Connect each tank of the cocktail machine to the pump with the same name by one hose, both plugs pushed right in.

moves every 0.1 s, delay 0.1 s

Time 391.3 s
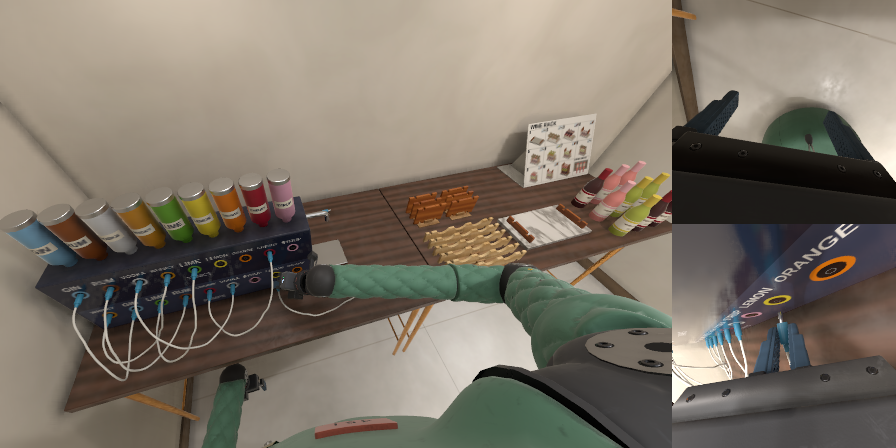C546 R457684356430565530571567519013e619642334 L417802308499600502596501530110e438686197

R498499503
R499499503
R499499503
R498498502
R497498502
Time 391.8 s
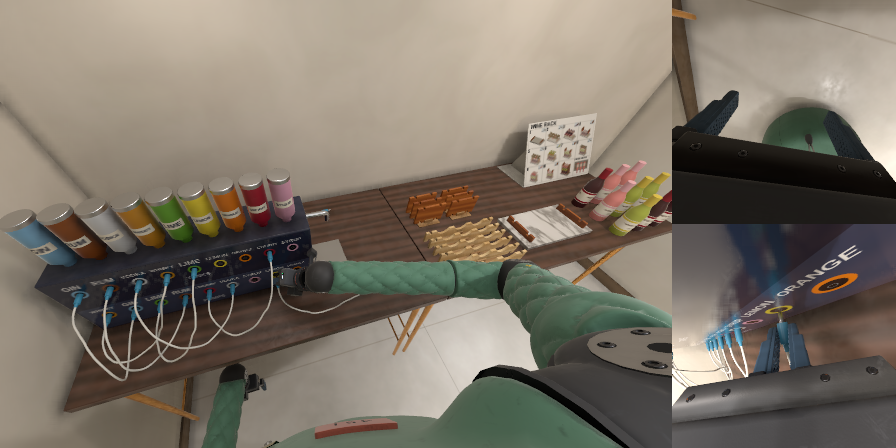C546 R456684359430565530571567519013e618641335 L417802308499600502596501530110e438686196

R498499503
R499499504
R498499505
R498499504
R498499504
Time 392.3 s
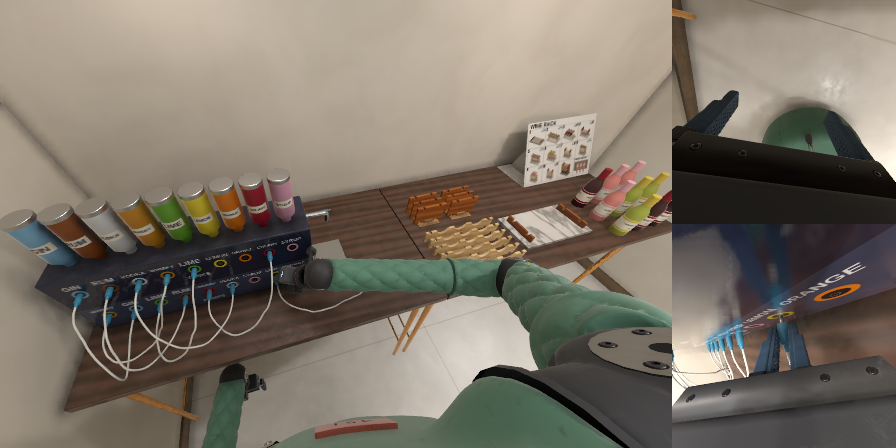C546 R455683361430565529571567519013e618641336 L417802308499600502596501530110e438686197

R498499504
R498499504
R497499504
R497499505
R497499506
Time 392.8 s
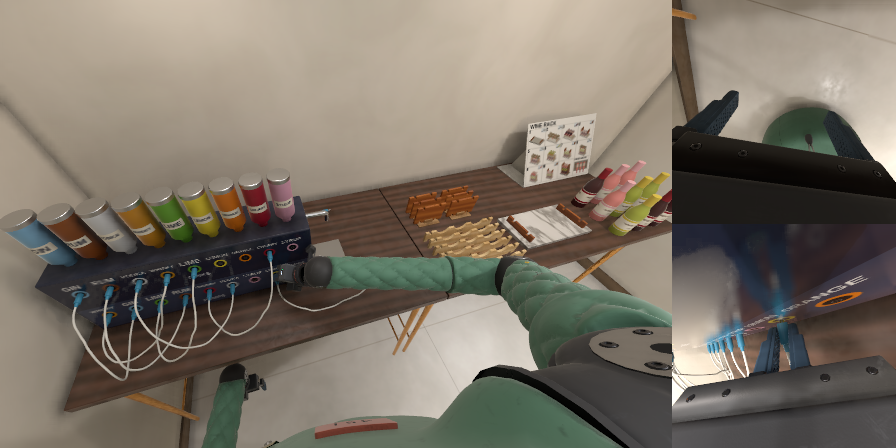C546 R455683362430566529571567519013e617640338 L417802309499600502596501530110e437686197

R497499505
R498499504
R498499504
R497499505
R497500506501501500500
